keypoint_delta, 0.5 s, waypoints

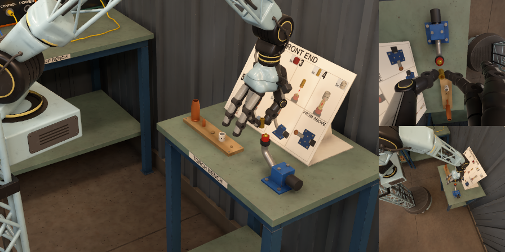R 213 859 1486, -4 100 -2, -90 -4 -43, 9, tips 0 -18 175, 30 98 176, 0 14 178, -30 98 176. Base. Camera 1880, 0 51 86, 100 -1 0

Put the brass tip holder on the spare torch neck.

R512509486492500496508500504t500512495i500500500m500481492r500500500 B500500500
